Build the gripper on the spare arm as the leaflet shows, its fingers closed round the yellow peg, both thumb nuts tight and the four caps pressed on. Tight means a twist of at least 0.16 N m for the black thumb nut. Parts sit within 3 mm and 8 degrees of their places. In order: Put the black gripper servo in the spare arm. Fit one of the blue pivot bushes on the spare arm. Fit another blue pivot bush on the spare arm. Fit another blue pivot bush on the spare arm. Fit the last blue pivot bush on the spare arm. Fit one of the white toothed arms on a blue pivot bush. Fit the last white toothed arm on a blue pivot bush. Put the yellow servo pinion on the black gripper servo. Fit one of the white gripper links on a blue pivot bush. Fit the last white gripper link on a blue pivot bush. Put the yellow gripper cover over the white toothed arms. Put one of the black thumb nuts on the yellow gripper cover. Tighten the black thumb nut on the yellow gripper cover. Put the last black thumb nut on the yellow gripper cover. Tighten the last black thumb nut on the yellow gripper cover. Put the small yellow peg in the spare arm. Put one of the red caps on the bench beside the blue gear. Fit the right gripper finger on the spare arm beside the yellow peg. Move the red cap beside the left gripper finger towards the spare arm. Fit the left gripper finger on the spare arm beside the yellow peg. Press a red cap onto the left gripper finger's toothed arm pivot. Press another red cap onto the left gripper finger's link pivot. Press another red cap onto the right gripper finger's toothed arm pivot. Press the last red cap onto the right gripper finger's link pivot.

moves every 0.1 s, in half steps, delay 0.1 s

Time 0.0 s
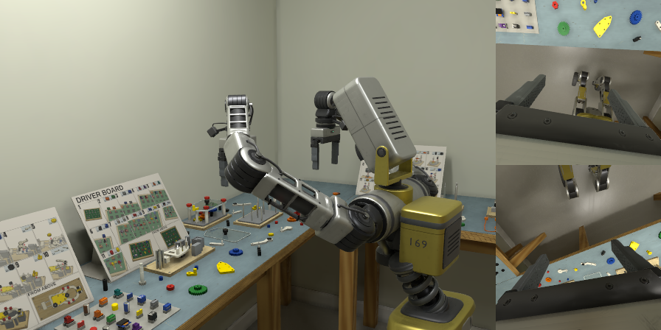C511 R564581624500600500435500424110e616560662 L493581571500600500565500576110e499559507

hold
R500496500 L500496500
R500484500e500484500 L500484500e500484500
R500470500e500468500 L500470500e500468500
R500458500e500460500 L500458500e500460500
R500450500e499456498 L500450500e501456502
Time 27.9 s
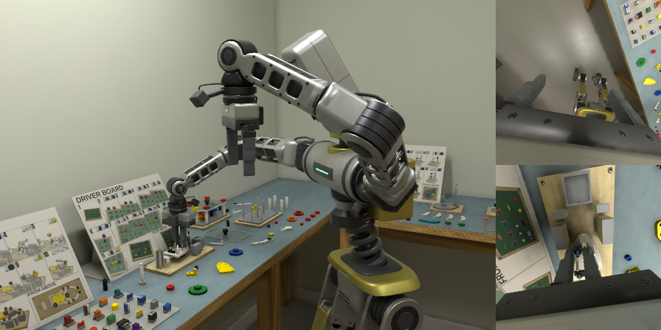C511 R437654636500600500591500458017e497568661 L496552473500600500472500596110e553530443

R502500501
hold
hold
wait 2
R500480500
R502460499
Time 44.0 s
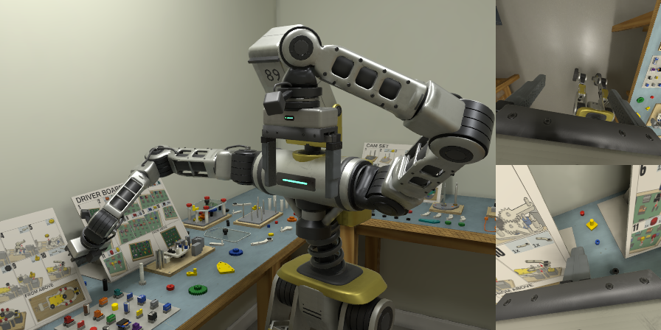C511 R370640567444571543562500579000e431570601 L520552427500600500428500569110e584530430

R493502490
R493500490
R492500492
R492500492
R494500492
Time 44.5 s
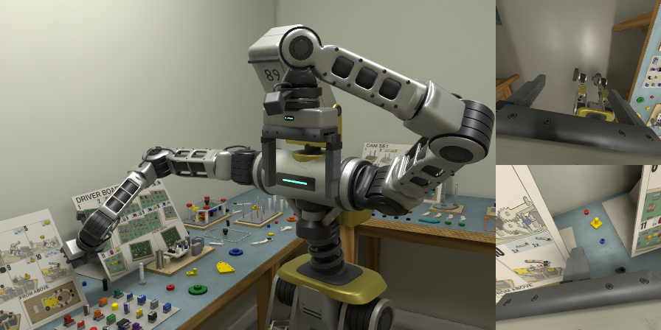C511 R368640565444571543562500579000e430570598 L520552427500600500428500569110e585530430

R494500492
R494500492
R493500490
R493500490
R496498493
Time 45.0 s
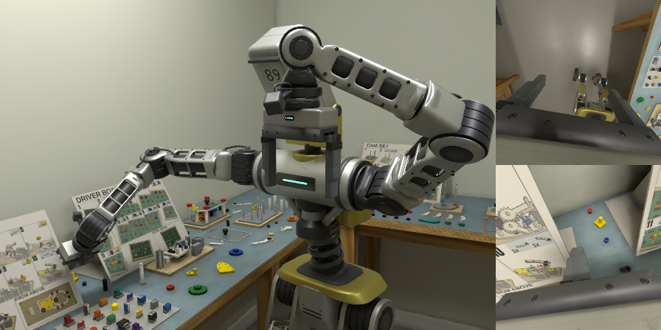C511 R366640562444571543562500579000e429570595 L520552427500600500428500569110e585530430

hold
R499500498
hold
R500500500
R501500502
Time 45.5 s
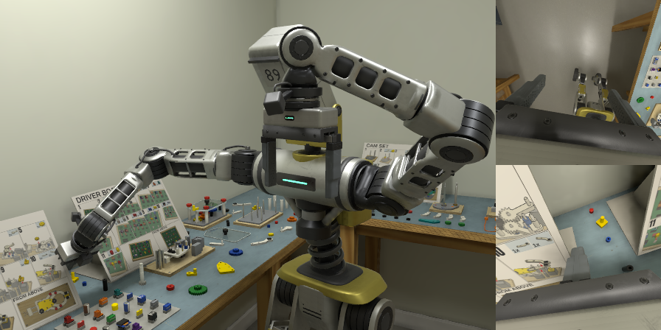C511 R366640562444571543561500579000e428570595 L520552427500600500428500569110e585530430

R508498508
R515492514
R525484515
R535476514500500500528
R541470509
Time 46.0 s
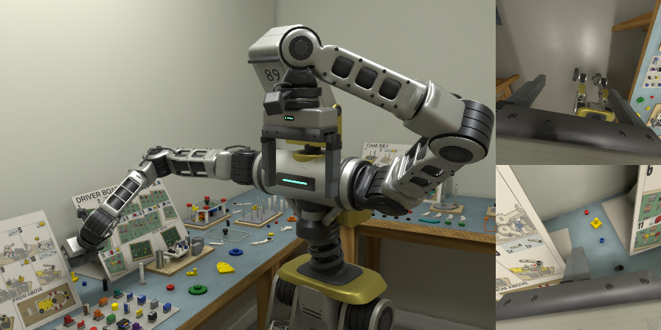C511 R371637565444571543561500579006e431569601 L520552427500600500428500569110e584530430

R540468507
R526482503
hold
R500500500
hold
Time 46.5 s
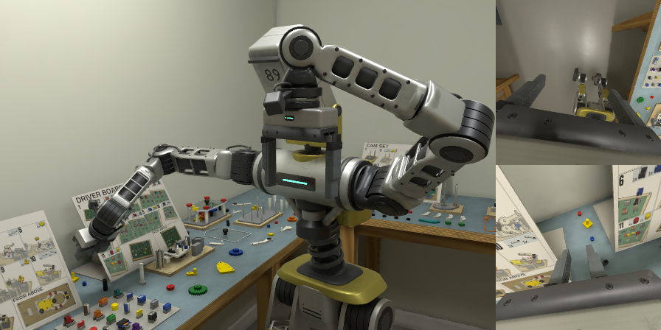C511 R377633566444571543561500579028e433569605 L520552427500600500428500569110e584530430

hold
hold
R498504506497510497500
R499508512491524493500
R500510516486536490500
R500510516481548486500
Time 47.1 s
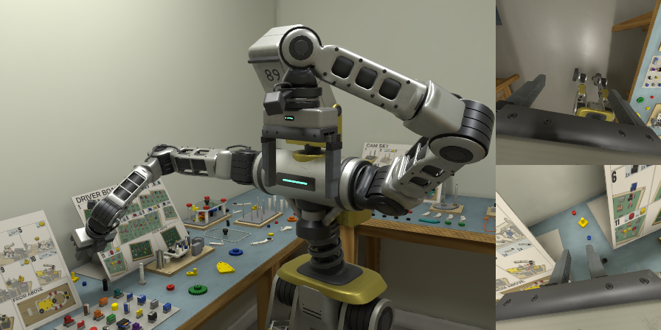C511 R377634569459577548577502564028e432569603 L520552427500600500428500569110e585530430

R500508515475556485500e493492481
R501508513472558488500e494492486
R501508511471560492500
R501510511470560496500
R500510508469560500500
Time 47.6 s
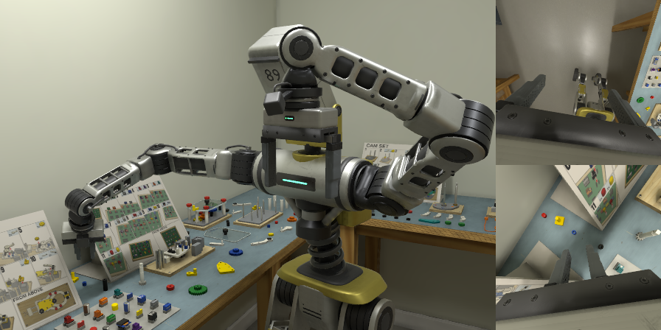C511 R377637572489591540598504517028e431568601 L520552427500600500428500569110e585530430

R498510508470560502500
R494510507471560506500
R492508506470560510500
R490506507471560513500
R486510513475558514500
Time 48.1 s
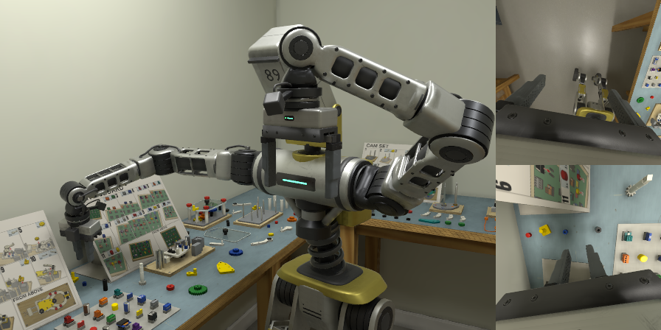C511 R375639574498599513588508452028e434569606 L520552427500600500428500569110e585530430

R477526529482546514500
R469542545489532511500
R472552542494516507500
R481556532
R491546518
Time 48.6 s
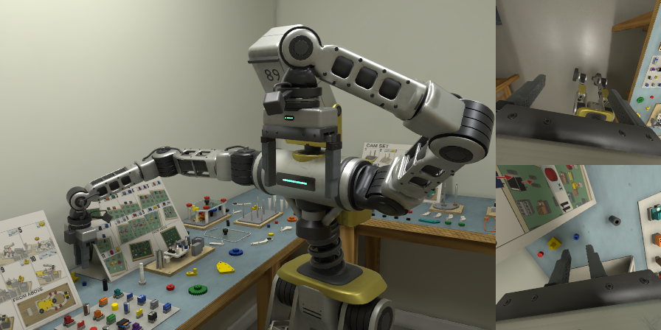C511 R369650583494600505575508435028e435572607 L520552427500600500428500569110e585530430

R496532507
R499516502
hold
hold
hold
R503510497
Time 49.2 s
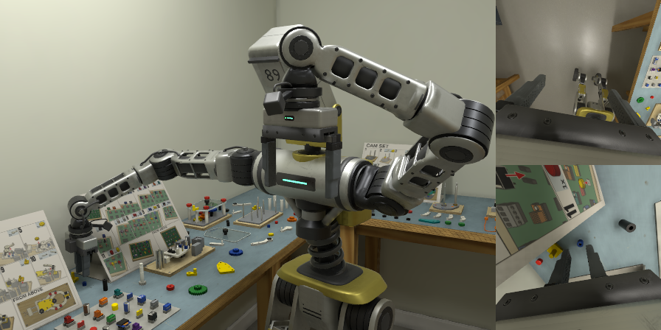C511 R368655584494600506576509435028e434573606 L520552427500600500428500569110e585530430

R504524495
R503530497
R502530501
R501526502
R500518500e494500490
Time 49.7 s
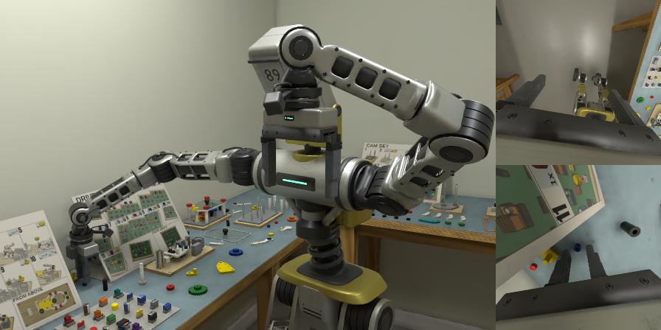C511 R369661584494600506576509435028e433575604 L520552427500600500428500569110e585530430

R500510500
hold
hold
R500500500500500500472
hold
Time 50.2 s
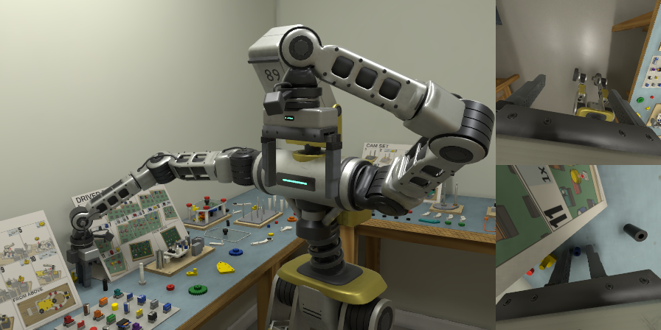C511 R369663584494600506576509435026e432575603 L520552427500600500428500569110e585530430

hold
hold
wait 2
R502480501
R502454499500498500500
R503422490500492500500
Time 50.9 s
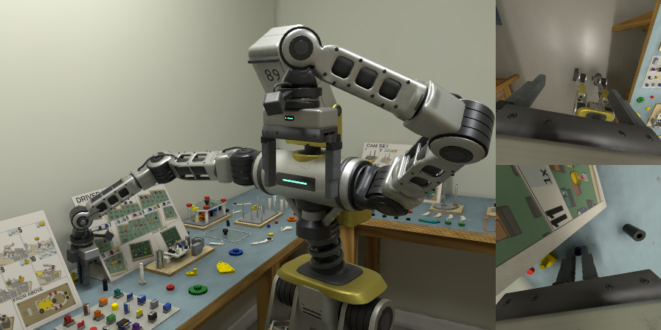C511 R369660584493600506576509435012e433573605 L520552427500600500428500569110e584530430

R504400478500486500500
R519402455499480498500
R536420431499476498500
R546448409501472498500
R553472394499470498500
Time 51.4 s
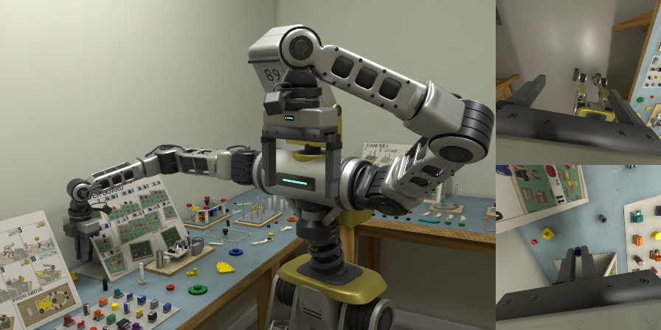C511 R376636569493600504587508452012e436569610 L520552427500600500428500569110e584530430

R555490387499468496500
R553500384499466496500e477490456
R553500384499464498500e475486447
R553498384499462498500
R553498386499462498500
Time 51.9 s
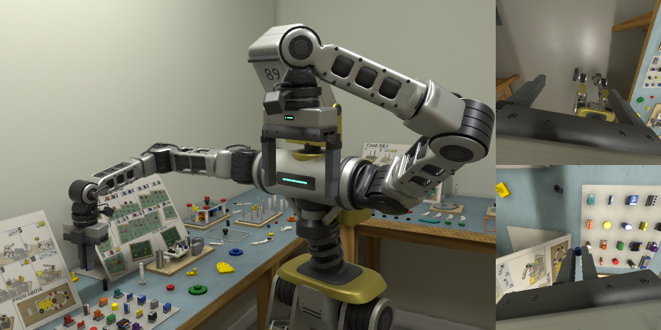C511 R390634540494600501598506480012e430567598 L520552427500600500428500569110e584530430

R552500388499462496500
R554500389499462496500
R556496389499464498500
R556496389499464498500e488494411
R552496388501464498500e494492403
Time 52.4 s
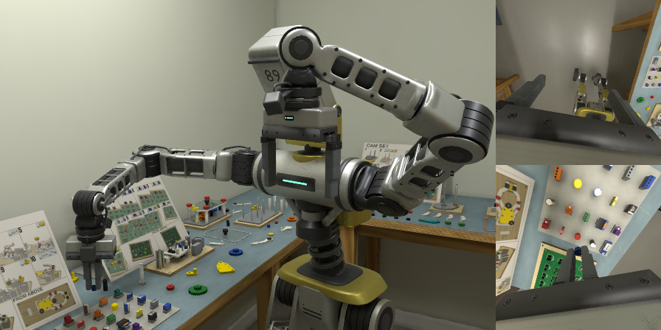C511 R405634509497600500599503516012e424566575 L520552427500600500428500569110e584530430

R552498388501466498500e501496394
R552498388501468498500
R554496389499470498500
R555496393499474498500
R547496405500480500500
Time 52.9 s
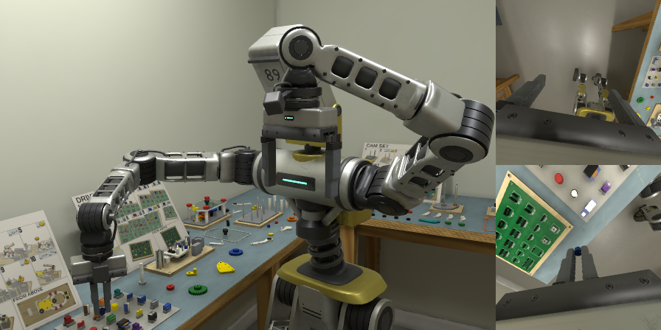C511 R422633475500600500588500548012e428566546 L520552427500600500428500569110e585530430

R538498423500484500500
R527500447498488499500
R518498466
R507498483500498500500
hold
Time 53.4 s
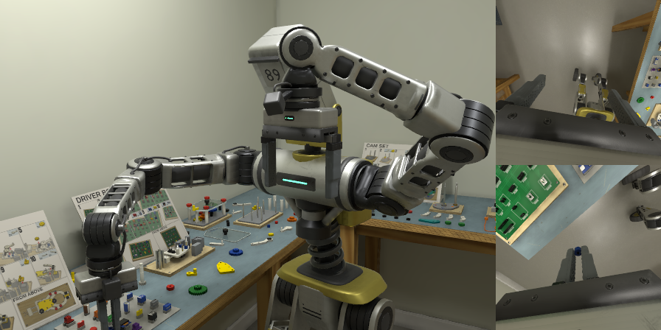C511 R429632461500600500583500556012e434567532 L520552427500600500428500569110e585530430

hold
hold
R500500500
B500500499
B502500492
B504500478
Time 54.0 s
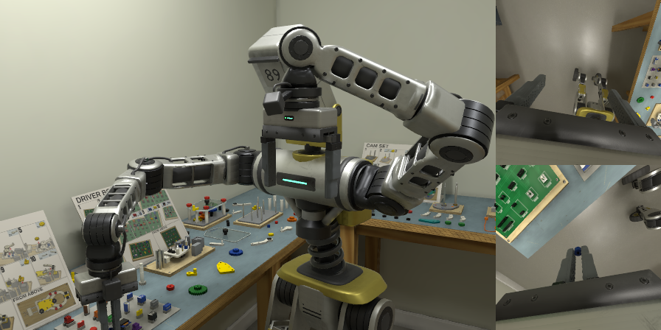C511 R427632463500600500584500554012e434567533 L518552427500600500429500570110e583530429

R498502501 B507500463
L496500501 B510499450
R498500501 B513499440
R498500501 B514499433
R499500502 L498500501 B514499431
